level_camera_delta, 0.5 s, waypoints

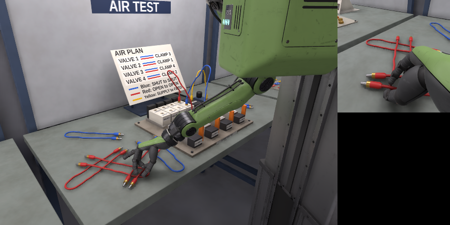R -92 491 636, -27 84 -48, -90 -3 44, 0, tips 19 34 125, 21 61 125, 6 33 91, -18 145 97. Base. Camera 1361, 0 39 92, 100 0 0

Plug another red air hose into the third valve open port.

R496501494t500500500i500500500r500500500 B500500500
